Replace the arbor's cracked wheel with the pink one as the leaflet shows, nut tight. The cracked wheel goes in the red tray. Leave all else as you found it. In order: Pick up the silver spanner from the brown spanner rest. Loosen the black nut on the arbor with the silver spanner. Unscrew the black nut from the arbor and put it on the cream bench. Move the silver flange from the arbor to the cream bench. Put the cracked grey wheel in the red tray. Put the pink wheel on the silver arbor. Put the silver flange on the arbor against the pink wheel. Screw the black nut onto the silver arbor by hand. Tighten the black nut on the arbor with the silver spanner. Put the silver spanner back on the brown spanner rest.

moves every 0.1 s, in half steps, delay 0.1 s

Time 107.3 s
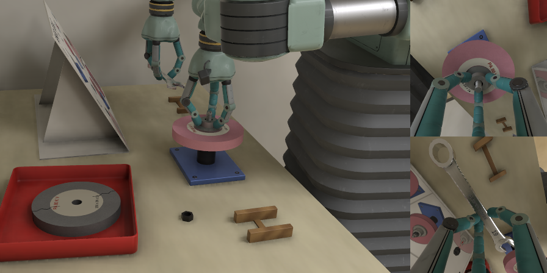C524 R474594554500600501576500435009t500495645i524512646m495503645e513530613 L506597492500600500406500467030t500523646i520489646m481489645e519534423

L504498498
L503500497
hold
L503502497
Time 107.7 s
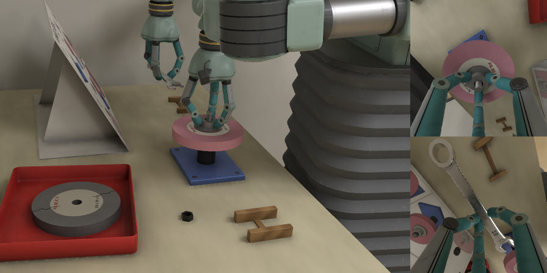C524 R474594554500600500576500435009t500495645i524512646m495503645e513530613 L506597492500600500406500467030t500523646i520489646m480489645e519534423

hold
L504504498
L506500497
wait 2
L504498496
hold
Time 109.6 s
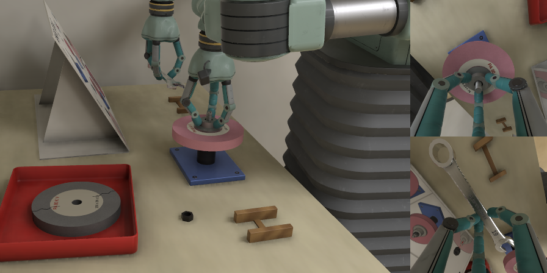C524 R474594554500600500576500435009t500495645i524512646m495503645e513530613 L505597492500600501406500467029t500522646i519488646m480488646e519534422

L500496506
L499498504
L499496504
L502494504
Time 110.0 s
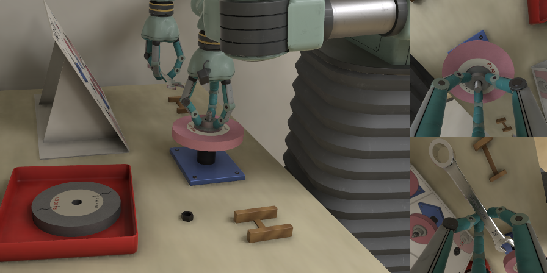C524 R474594554500600501576500435009t500495645i524512646m495503645e513530613 L505597492500600500406501467030t500522646i520488647m480488646e519534423

L504496501
L504500501
L503502500
hold
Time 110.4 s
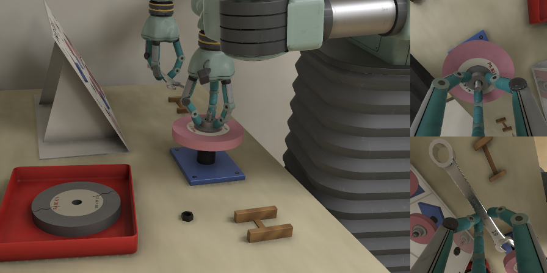C524 R474594554500600501576500435009t500495645i524512646m495503645e513530613 L505597492500600500406500467030t500522647i521489647m481488646e519534423

L503502500
L503502503
L503500506
L504498507
L503500503
L504500498
L503502497
hold
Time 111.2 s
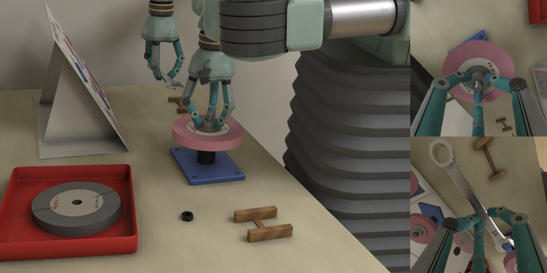C524 R474594554500600501576500435009t500495645i524512646m495503645e513530613 L505597492500600500406500467029t500522647i521489647m481488646e519534423

L504504498
L503504500
L506502503
L507500504
L509500503t501487494m513509494
L509496503
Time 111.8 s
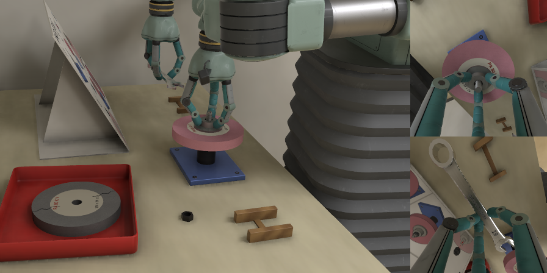C524 R474594554500600501576500435009t500495645i524512646m495503645e513530613 L506597492500600500406500467029t500523647i521489647m481488645e519534423

L506498500
L504500498
hold
L504502498t501486494i482509491
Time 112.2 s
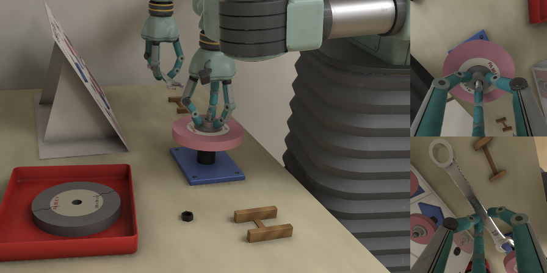C524 R474594554500600501576500435009t500495645i524512646m495503645e513530613 L506597492500600500406500467030t500523647i520489647m481489646e519534423

L504504498
L506504500
L508500500
hold
L511498500
L508496497
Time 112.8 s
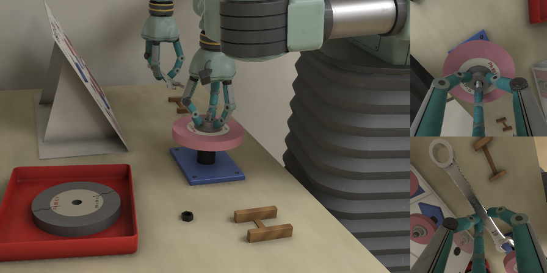C524 R474594554500600500576500435009t500495645i524512646m495503645e513530613 L506597492500600501406500467029t500523647i520490646m480489646e519534423

L506498497
L503500497
hold
L504502498
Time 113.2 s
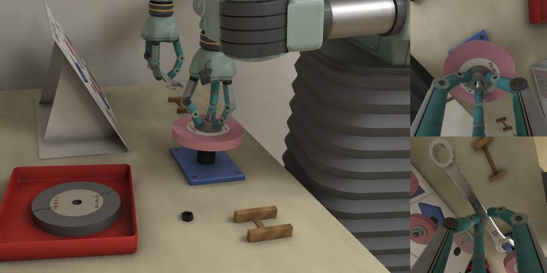C524 R474594555500600500576500435009t500495645i524512646m495503645e513530613 L506597492500600501406500467029t500523647i520490646m480489646e519534422

L504504498
L506504497
hold
L507500496
hold
L506498494
L504496493
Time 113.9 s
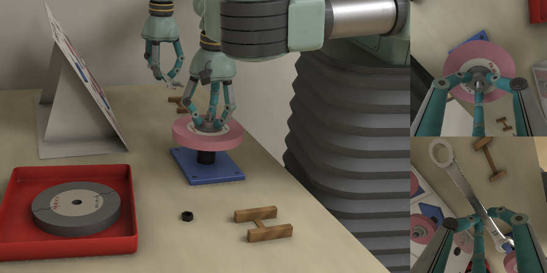C524 R474594555500600500576500435009t500495645i524512646m495503645e513530613 L506597492500600501406500467029t500523646i519489646m480489646e519534422

L506496497
L504500498
hold
L504502498
L504504498
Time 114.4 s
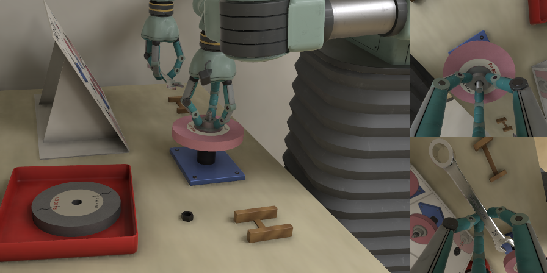C524 R474594554500600500576500435009t500495645i524512646m495503645e513530613 L506597492500600501406500467029t500523646i519489646m479489646e519534422

hold
L503502497
L501500496
L500500494t501486494i484509492m514507493
L500498497
L497496497
Lt501486494i486510493m515508493
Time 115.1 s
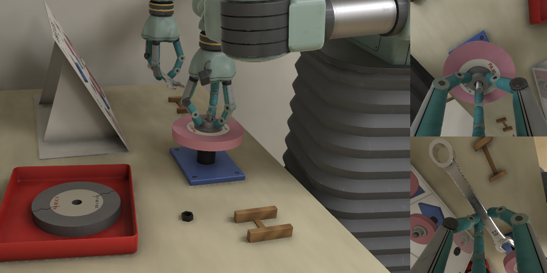C524 R474594555500600500576500435009t500495645i524512646m495503645e513530613 L506597492500600501406500467029t500522646i519489646m479489646e519534422

L497496497
L497494500
L496496502
L497500500
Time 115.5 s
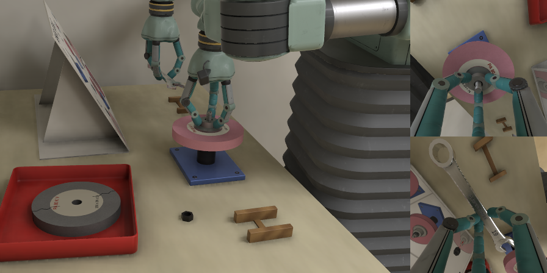C524 R474594555500600500576500435009t500495645i524512646m495503645e513530613 L505597492501600501406501467030t500522646i520488647m480488646e519534422

L497502500
L497504500t501488495i484511492
hold
L500504500
L501504499
hold
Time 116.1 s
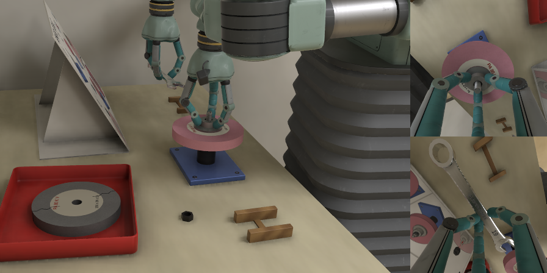C524 R474594554500600500576500435009t500495645i524512646m495503645e513530613 L505598492501600500406501467029t500521646i520488647m480487646e519534423

hold
L501502499
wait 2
L503502497
hold
L501500499
L500498503
hold
L499498504
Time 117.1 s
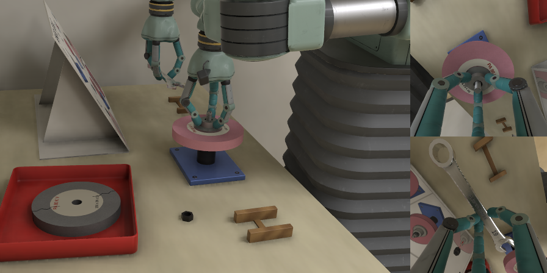C524 R474594554500600500576500435009t500495645i524512646m495503645e513530613 L505597492501600500406501467029t500522646i520488647m480487646e519534423

L499496504t501488495i483509492
L500496506
L499496507
L502494504
L503496500
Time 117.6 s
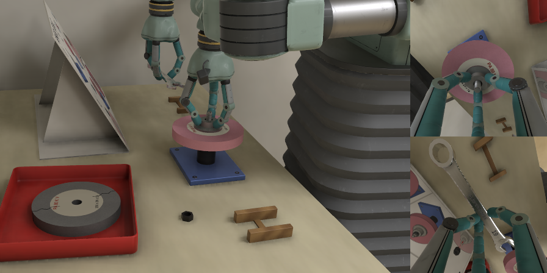C524 R474594554500600501576500435009t500495645i524512646m495503645e513530613 L505597492501600500406501467030t500522646i521488647m481487645e518534423

L503498500t501488495
L503500500t501488495
L503502500t501488495i482509492
Lt501488495
L503502503t501488495
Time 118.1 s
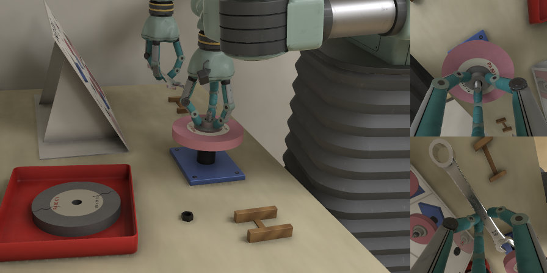C524 R474594554500600500576500435009t500495645i524512646m495503645e513530613 L505597492500600500406500467029t500522646i521488647m481487645e519534423

L502502504t501488495
L503500508t501488495
L504498504t501488495m512510494
L506500500t501488495
L506500497t501487495
L504502498t501487495i481509492
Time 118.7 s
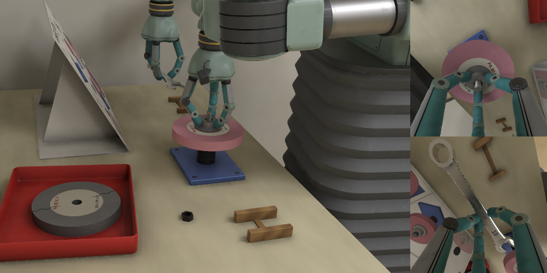C524 R474594554500600501576500435009t500495645i524512646m495503645e513530613 L505597492500600500406500467029t500522646i521489647m481488645e518534423

Lt501487494i481509491
Lt501487495i482508492
L504500501t501487494
L507500504t501487495
L509500505t501487494
L509496505t501487494
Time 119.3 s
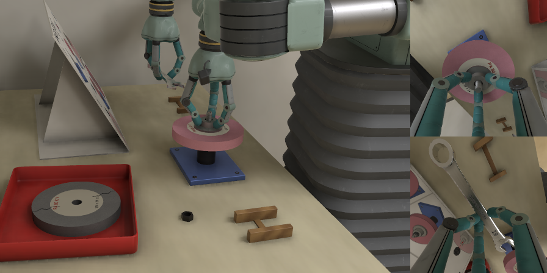C524 R474594554500600500576500435009t500495645i524512646m495503645e513530613 L506597492500600500406500467029t500522646i520489647m481488646e519534423

L506498500t501487494i481508491
L504498498t501486494
L504500498t501486494
L504502498t501486494
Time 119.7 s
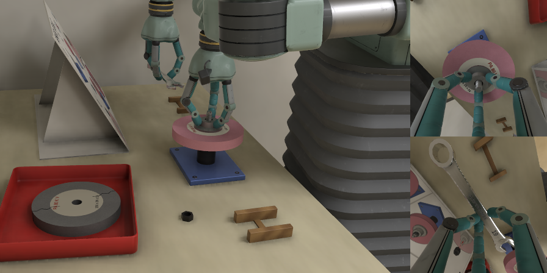C524 R474594554500600501576500435009t500495645i524512646m495503645e513530613 L506597492500600500406500467029t500523646i520489646m481489646e519534423

Lt501486494
L504504501t501486495
L506502503t501486495i482508492
L509500503t501486494
L510498501t501486494i483508492
L506500500t501486494i482508492
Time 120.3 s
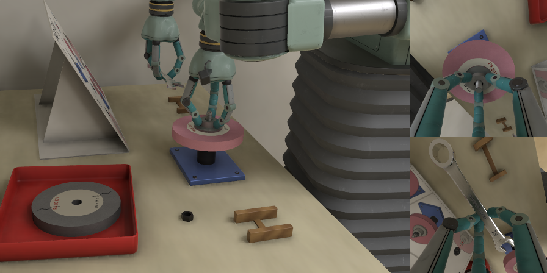C524 R474594554500600501576500435009t500495645i524512646m495503645e513530613 L506597492500600501406500467029t500523646i520489646m480489646e519534423

L504502498
hold
L504504498
hold
L506504500
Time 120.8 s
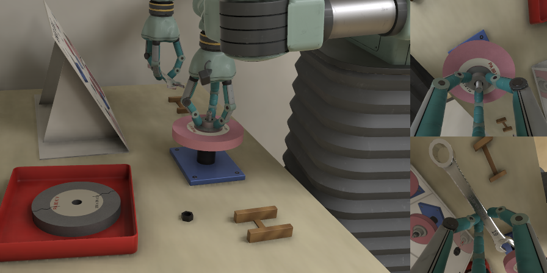C524 R474594555500600500576500435009t500495645i524512646m495503645e513530613 L506598492500600501406500467029t500523646i520489646m480489646e519534423

L507502498
L510500498
hold
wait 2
L504496498500500500500
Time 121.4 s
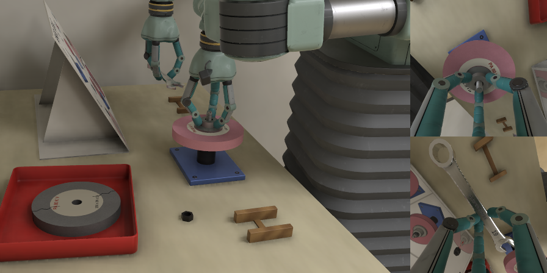C524 R474594554500600500576500435009t500495645i524512646m495503645e513530613 L506598492500600501406500467029t500523646i519489646m480489646e519534422

hold
hold
Lt501486494i483509492m514507493
L503496497
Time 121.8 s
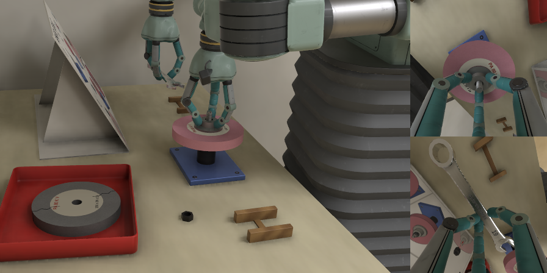C524 R474594554500600500576500435009t500495645i524512646m495503645e513530613 L506597492500600501406500467029t500523646i519489646m479489646e519534422

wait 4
L504498498t501492497i491506496m508504497
Lt500499500i499501500m501500500
Lt500501500i501499500m499499500
Lt500503500i502499500m498499500
Lt500503500i503498500m497498500
Lt500507500i507496500m494496500
Lt500507500i507496500
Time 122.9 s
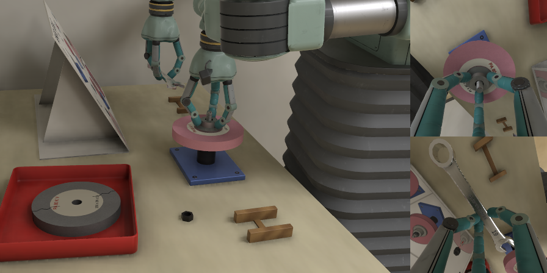C524 R474594554500600500576500435009t500495645i524512646m495503645e513530613 L506597492500600501406500467035t500526647i521488647m477488646e519534422

hold
hold
hold
L503488500
L506468500499500499500
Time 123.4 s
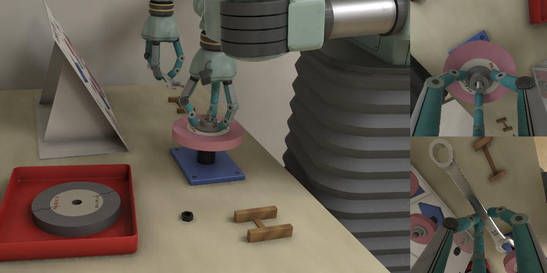C524 R474594554500600500576500435009t500495645i524512646m495503645e513530613 L506597492500600501406500467049t500533647i528484647m472484646e519534422

L504452484499490499500t500499500
L497442448499470499500
L489450404500446500500t500498499i497502499m502500500
L483468365500424500500t500495499i493504498m506503499
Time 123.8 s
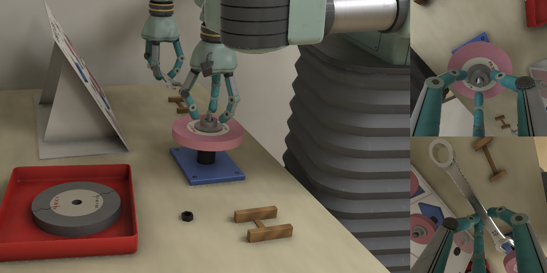C524 R474594555500600500576500435009t500495645i524512646m495503645e513530613 L506591489500600500408500460049t500532647i528484647m472484646e520530418

L479488339500410500500t500499500i499501500m500499500
L478502327500402500500t500496499i495503499m505503499
L478508324499398501500t500499501i500500501m501500501
L478514324499398501500t500497499i496502499m504503499
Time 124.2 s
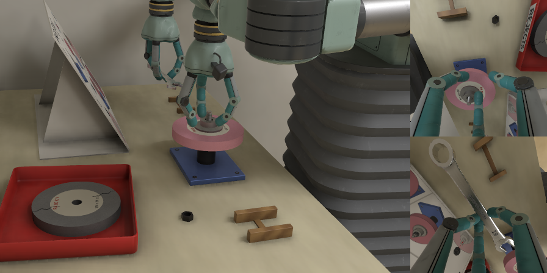C524 R474594554500600500576500435009t500495645i524512646m495503645e513530613 L503589469500600500430501429042t500530646i524486646m474485646e528530403

L481536341497408500500t500499501i500500501m500500501
L486574370499426499500t500498499i497502499m503502499
L491598411499450499500t500495499i493504498m507504498
L496600449t500499500i499501500m501501500
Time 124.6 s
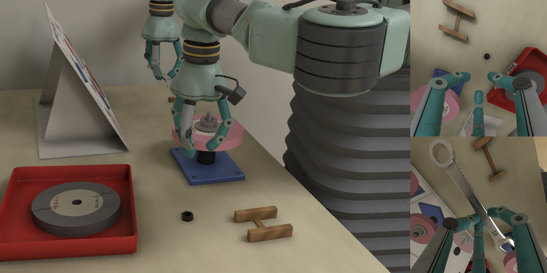C524 R474594554500600501576500435009t500495645i524512646m495503645e513530613 L499594445500600500472500404037t500527646i522487646m477487646e541534388

L501578476t500496499i496503499m505503499
L503548491499496501500t500502501i504498502m497498502
hold
hold
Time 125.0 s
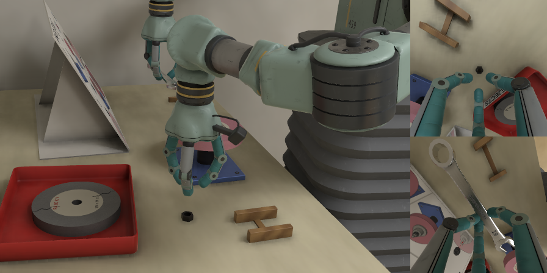C524 R474594554500600501576500435009t500495645i524512646m495503645e513530613 L499607438501600500483500401028t500524645i519490645m481489645e545543385

hold
Li501499500
hold
L501506501500502500500t500499500i499500500
L499524501501508501500i499500500
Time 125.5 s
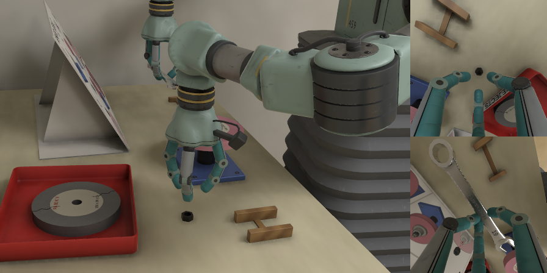C524 R474594554500600501576500435009t500495645i524512646m495503645e513530613 L499608438500600500484500401035t500526646i522487647m478487647e545543385

L497542503501512501500i498501499m503501499
L496556502501514501500t500496498i494504497m507504497
L497558500t500499500i498501500m502501500
L499554501t500496499i495503498m504503498
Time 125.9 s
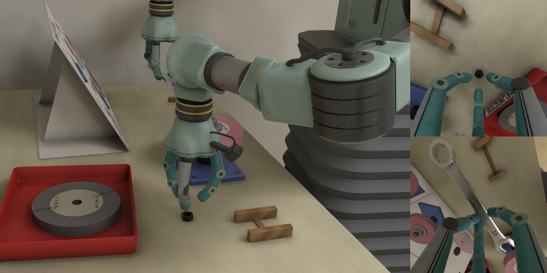C524 R474594554500600501576500435009t500495645i524512646m495503645e513530613 L498614439500600500478500402028t500523645i519489645m482489645e545546386

L500544500t500493498i492505497m507505497
Lt500501500i500500501m500500501
L503512500t500503501i505497502m496497502
Lt500504502
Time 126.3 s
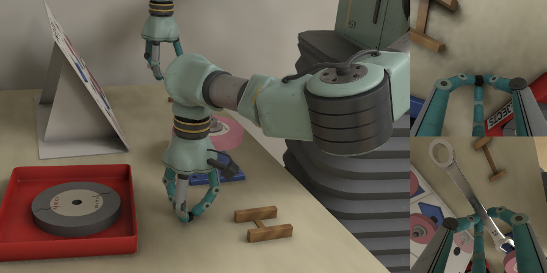C524 R474594554500600501576500435009t500495645i524512646m495503645e513530613 L498621439500600500477500403021t500521645i515491645m485491645e545550387

Lt500498501i498501501m502501501
Li497502501m503502501
Lt500496500
Lt500496500i496502500m504503500
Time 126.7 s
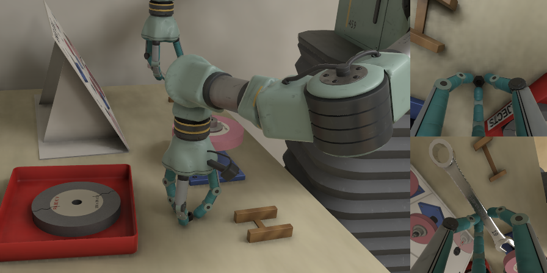C524 R474594554500600501576500435009t500495645i524512646m495503645e513530613 L498621439500600500477500403023t500520646i517490647m484490647e545551387

Lt500496501i495503500m505503500
Lt500496501i495503500m505503500
Li499500500m503502500
Lt500496498i494503497m506503497
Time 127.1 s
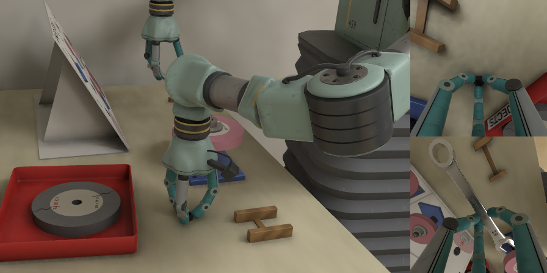C524 R474594554500600501576500435009t500495645i524512646m495503645e513530613 L498621439500600500477500403016t500517648i514492648m487492648e545551387

Lt500492495i489506493m511506493
Lt500489494i485509491m515509491
hold
Lt500490495m513508492
hold
Lm513507492
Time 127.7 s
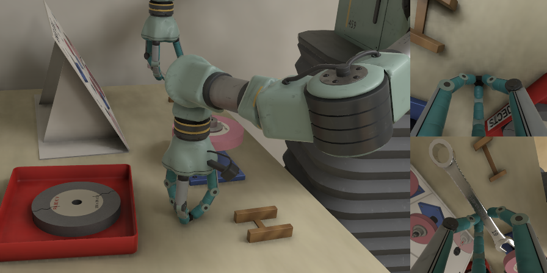C524 R474594554500600501576500435009t500495645i524512646m495503645e513530613 L498621439500600500477500403014t500516646i513493646m488493647e545551387

hold
hold
L503480500
L503460500
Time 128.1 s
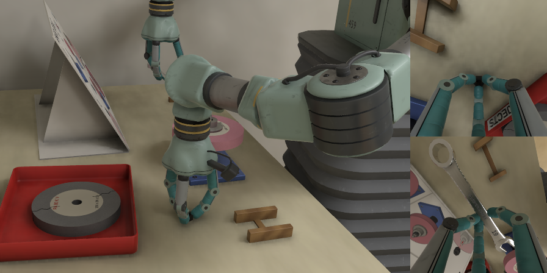C524 R474594554500600501576500435009t500495645i524512646m495503645e513530613 L498621439500600500477500403014t500516646i513493646m488493646e545551387

L503428500
L501400501
L503372506
L505354515
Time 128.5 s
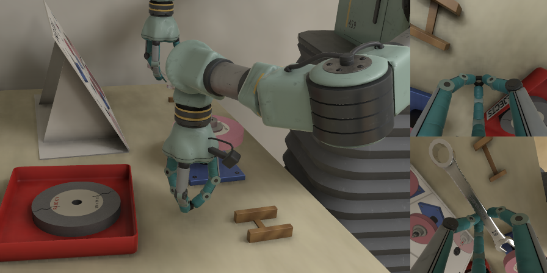C524 R474594554500600501576500435009t500495645i524512646m495503645e513530613 L498612439500600500477500403014t500516646i513493646m488493646e544544386

L510358548500498500500
L516376585500494500500
L521414623499490499500
L525444648499488499500
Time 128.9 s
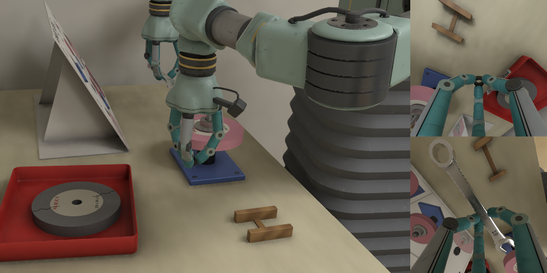C524 R474594554500600501576500435009t500495645i524512646m495503645e513530613 L498593444499600500478500403014t500516646i513493646m488493646e541535387

L528470662499486499500
L529484666500488500500
L531494665501490501500
L529500658503492500500
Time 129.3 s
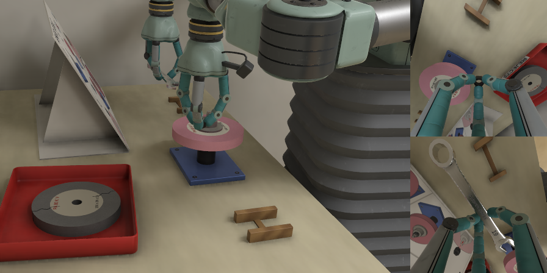C524 R474594554500600501576500435009t500495645i524512646m495503645e513530613 L501587467500600499484499401014t500516646i513493646m488493646e529533402

L526504630
L519504599
L514502561
hold
